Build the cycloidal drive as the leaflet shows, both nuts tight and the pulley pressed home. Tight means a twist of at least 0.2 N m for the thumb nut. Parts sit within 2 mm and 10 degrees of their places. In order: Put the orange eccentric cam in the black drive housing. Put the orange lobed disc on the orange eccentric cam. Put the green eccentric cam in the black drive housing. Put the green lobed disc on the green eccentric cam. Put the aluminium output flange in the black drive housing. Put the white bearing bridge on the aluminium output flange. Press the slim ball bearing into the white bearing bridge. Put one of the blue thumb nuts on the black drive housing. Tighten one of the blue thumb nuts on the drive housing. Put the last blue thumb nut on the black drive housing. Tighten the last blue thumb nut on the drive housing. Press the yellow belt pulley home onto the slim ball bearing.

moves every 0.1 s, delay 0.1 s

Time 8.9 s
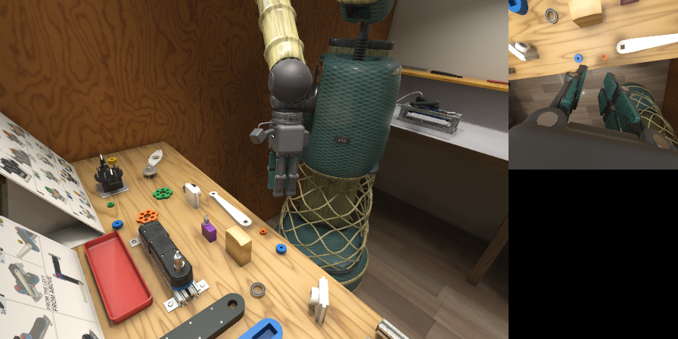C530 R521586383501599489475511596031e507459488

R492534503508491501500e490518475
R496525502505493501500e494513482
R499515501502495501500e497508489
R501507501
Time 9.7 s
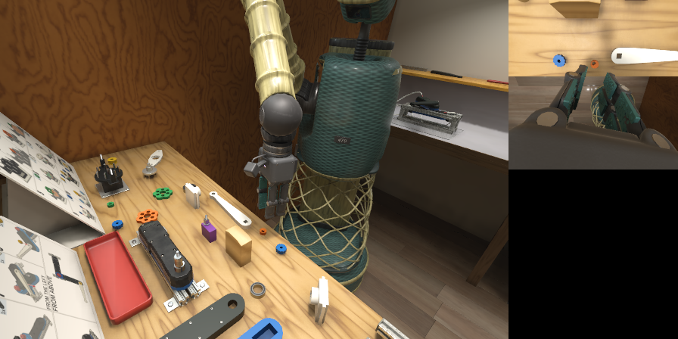C530 R518600385500600500462500592031e502467477

hold
R500501500500498500500
R500502500500496500497
R499507499500494500500
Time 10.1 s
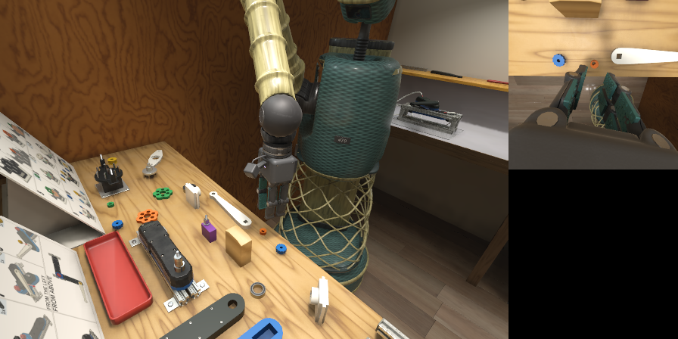C530 R518601385500600500460500591031e501468476

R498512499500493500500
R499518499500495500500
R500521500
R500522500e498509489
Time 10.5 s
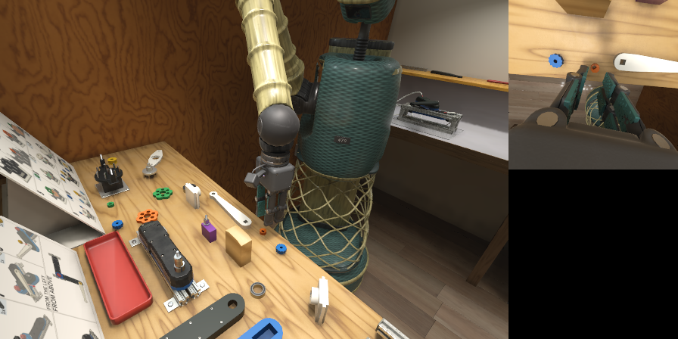C530 R517607384500600500453500588028e499470474

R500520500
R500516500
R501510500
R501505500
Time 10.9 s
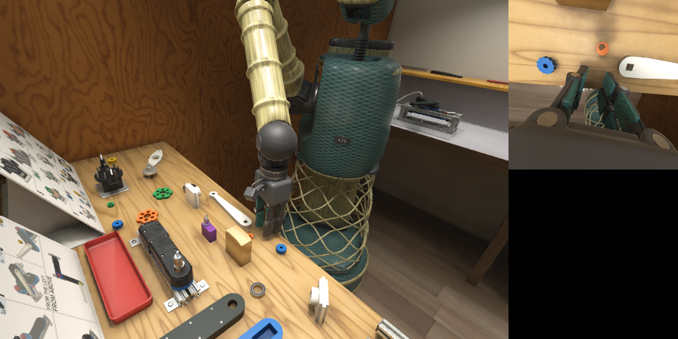C530 R517615384500600501453500588028e499474469

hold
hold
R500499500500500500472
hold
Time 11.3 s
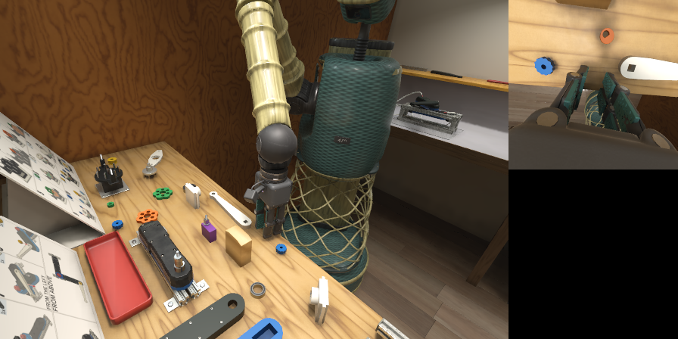C530 R517616384500600500453500588028e499474468

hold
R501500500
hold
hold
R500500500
